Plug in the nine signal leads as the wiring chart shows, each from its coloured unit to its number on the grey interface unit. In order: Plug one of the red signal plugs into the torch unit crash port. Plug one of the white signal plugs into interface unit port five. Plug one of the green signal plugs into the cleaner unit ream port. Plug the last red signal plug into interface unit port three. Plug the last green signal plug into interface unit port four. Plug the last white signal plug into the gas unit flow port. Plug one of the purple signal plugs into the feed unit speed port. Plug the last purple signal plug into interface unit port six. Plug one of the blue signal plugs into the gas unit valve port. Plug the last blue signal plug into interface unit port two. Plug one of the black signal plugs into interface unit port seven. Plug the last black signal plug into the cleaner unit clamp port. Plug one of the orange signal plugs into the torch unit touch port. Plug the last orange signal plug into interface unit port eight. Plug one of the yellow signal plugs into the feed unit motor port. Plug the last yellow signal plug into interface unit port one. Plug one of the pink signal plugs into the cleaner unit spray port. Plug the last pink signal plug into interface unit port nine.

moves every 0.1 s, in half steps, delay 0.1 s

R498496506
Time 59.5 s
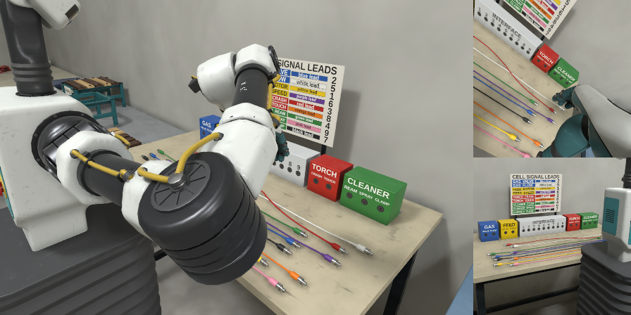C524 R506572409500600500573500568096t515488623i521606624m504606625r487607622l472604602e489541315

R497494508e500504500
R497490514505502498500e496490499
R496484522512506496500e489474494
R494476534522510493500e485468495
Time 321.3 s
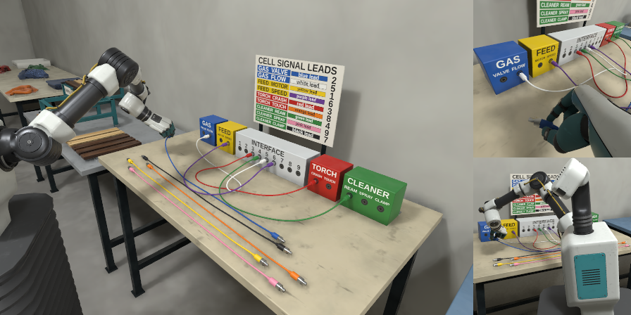C524 R419622586515587548595500470002t516535624i516559625m507545563r490542556l478542551e400536507

B552514474
B550514475
B548513476
B546513477
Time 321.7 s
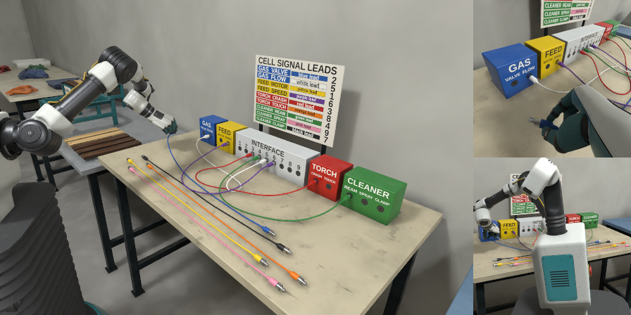C524 R420622598518587547593500463002t516535624i516559625m507545563r490542556l478542551e395536520

B543512478
B540511480
B536510482
B532509484
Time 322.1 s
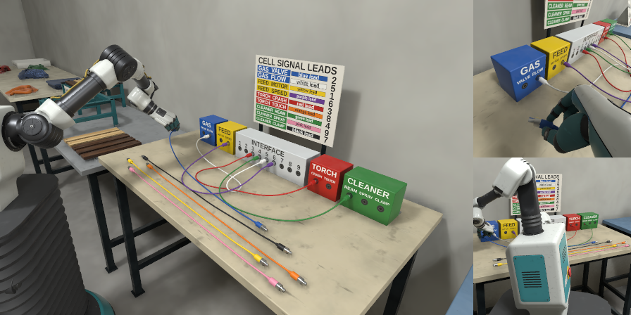C524 R422622607521587545591500458002t516535624i516559625m507545563r490542556l478542551e392536530

B526508487
B521506489
B517505492
B511503495
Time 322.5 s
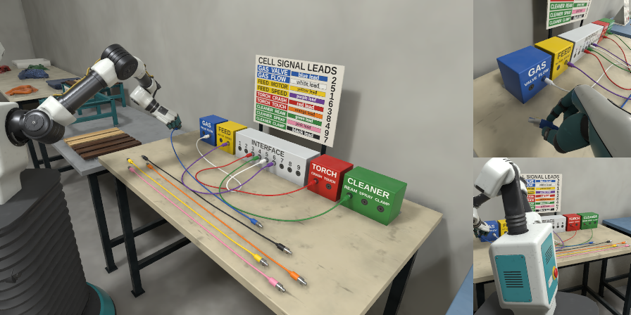C524 R423622611522587545589500455002t516535624i516559625m507545563r490542556l478542551e391536536

B505501497
hold
hold
hold
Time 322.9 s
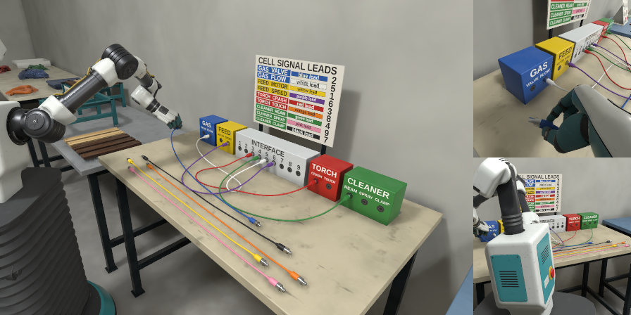C524 R423622612523587545589500454002t516535624i516559625m507545563r490542556l478542551e391536537

hold
R519498490500514500500
R542498477500528500500
R564500466500542500500t502521492r500501499
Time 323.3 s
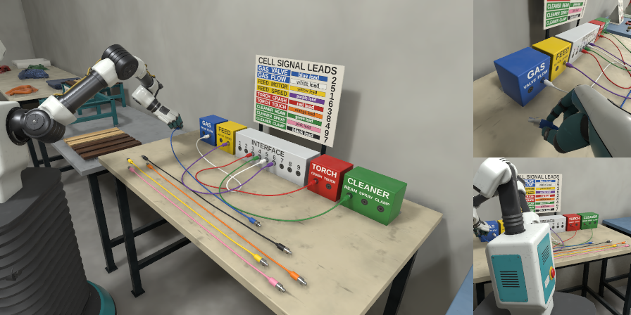C524 R427622610527587542584500446002t516535624i516559625m507545563r490542556l478542551e392538537

R571504464500548500500
R562518482501540498500
R545532504501524498500
R531532520501512498500
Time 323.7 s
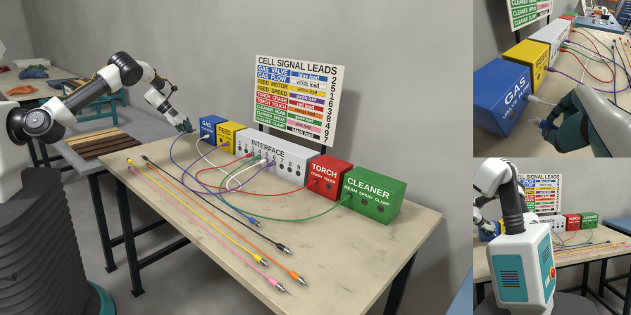C524 R441627606537587534567500426002t516535624i516558625m507545563r490543556l478542551e393545542

R522520521
R512506513
hold
hold
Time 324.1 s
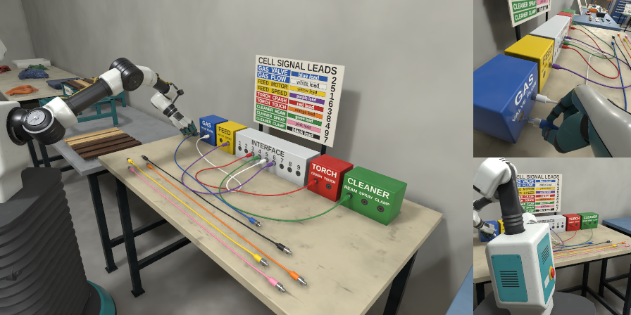C524 R444630609538586533566500425002t516535624i516558625m507545563r490543556l478542551e391549547

R497496497
hold
R502498501
R509498505
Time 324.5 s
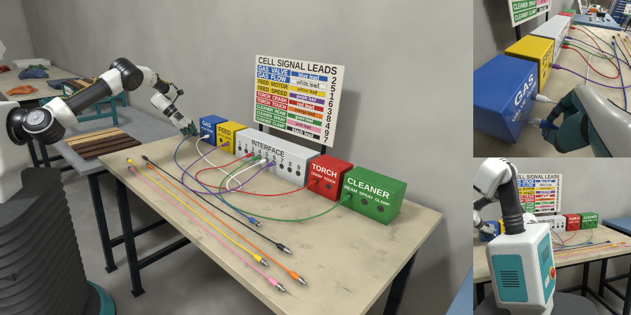C524 R444630609538586533566500425002t516535624i516558625m507545563r490543556l478542551e391549547

R511498506
R509498505
R505498504
R503496503
